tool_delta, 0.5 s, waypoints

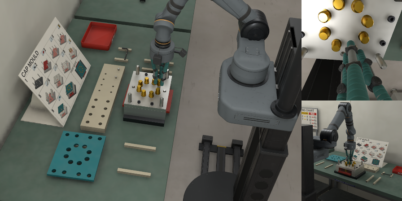R 83 1176 1335, -1 100 0, -66 0 75, 17. Base. Camera 1304, 3 70 72, 100 -4 0

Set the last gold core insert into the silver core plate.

R499499518500500500483 B500500500
